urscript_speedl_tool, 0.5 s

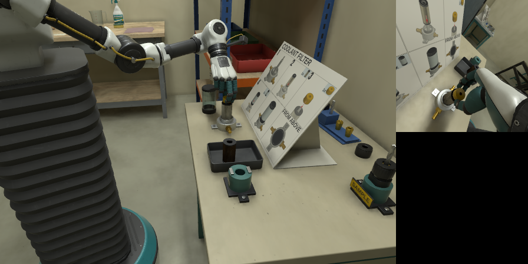R 94 372 848, 0 100 0, 25 0 -97, 26, tips 15 25 125, 25 66 126, 6 66 125, -10 43 56, -22 42 51. Base. Camera 491, -1 52 86, 100 2 0

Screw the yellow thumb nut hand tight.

speedl(in_tool([-0.001, -0.001, -0.001, 0.01, -0.01, -1.80]), a=5)
rq_move(136)
set_thumb([0.001, -0.017, 0.000])
set_index([-0.002, 0.023, 0.000])
set_middle([0.000, 0.022, 0.000])
set_ring([0.000, -0.006, 0.016])
set_little([0.001, -0.005, 0.014])
set_base([0.000, 0.000, 0.000])
